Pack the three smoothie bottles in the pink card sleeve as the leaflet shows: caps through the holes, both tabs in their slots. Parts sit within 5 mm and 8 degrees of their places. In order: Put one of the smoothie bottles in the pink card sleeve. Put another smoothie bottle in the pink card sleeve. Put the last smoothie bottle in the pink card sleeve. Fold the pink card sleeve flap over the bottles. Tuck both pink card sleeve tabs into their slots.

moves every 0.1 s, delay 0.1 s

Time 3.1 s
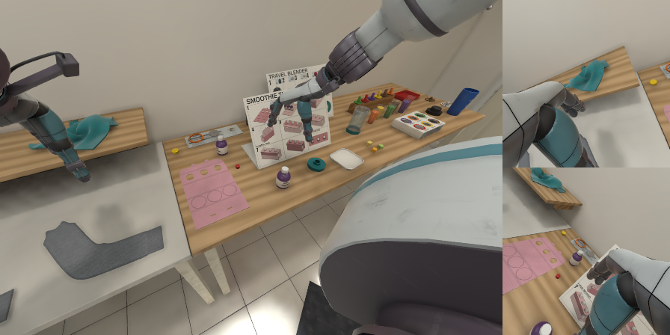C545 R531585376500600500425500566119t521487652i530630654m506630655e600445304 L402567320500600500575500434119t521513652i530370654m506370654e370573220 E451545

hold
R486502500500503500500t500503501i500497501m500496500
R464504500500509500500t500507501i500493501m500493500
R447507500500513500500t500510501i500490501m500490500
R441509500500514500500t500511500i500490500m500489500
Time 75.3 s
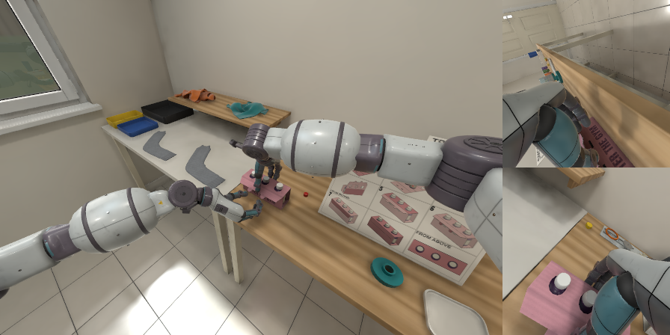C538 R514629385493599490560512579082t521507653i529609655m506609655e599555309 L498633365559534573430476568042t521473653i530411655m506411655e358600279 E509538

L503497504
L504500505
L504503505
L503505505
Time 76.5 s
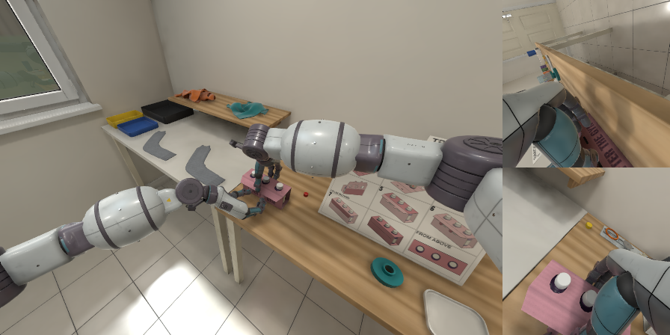C538 R514629385493599490560512579082t522507653i529610655m506610655e599555309 L501636370560534573431476568041t521473653i530411655m505411655e363604282 E509538

L505502507t501501500
Ri501499500 L505501507
Ri501499499 L505501507t500501500m501500500
L505500505
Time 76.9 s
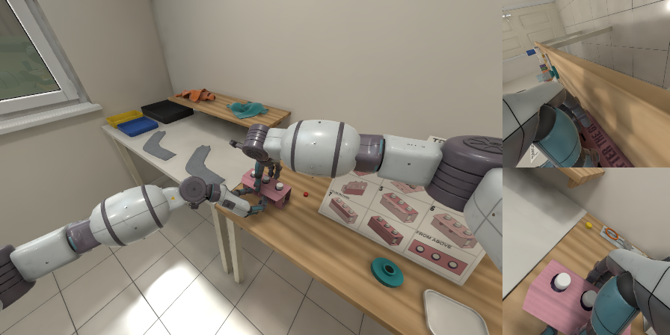C538 R514629385493599490560512579082t522507653i530610655m506610655e599555309 L503637373560534573431476568042t522473653i530411655m505411655e365605284 E509538

Rt499500500i500499499 L503500503
Lt499500500
L499500499
L498500497
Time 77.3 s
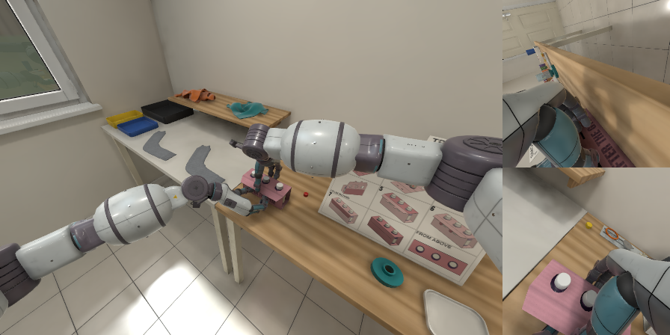C538 R514629385493599490561512579083t522506653i530609654m506610655e599555309 L504637373559534573431476568042t522473653i530411655m506411654e366605285 E509538

Ri500499501 L496500495
L494499492t499500500
Rt500502500 L492499490
L491498489m499500500
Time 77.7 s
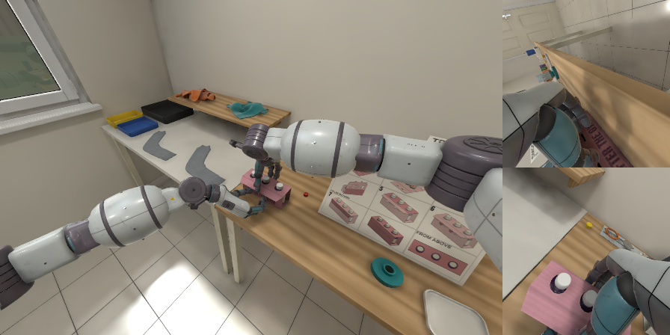C538 R514629385493599490560512579084t521505653i530609655m506610655e599555309 L502636370559534573430476568042t521473653i530411655m507411655e363604283 E509538

L494498493
Rt500504500 L498499497
Ri499500500
hold
